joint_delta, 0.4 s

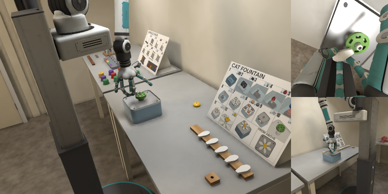R joints -28 58 138 0 -16 151, 281 118 144, 0 0 -100, -54 -84 0, 30, tips 0 -19 150, 112 -36 130, 15 21 148, -13 19 148, -86 -28 147. Torso joints 973. Base. Camera -122 -983 686, 36 82 -45, 87 -46 -14

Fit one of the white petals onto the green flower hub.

R501491504500504500485t500504499i500500500m500499499r502494497l500500500 B500500500
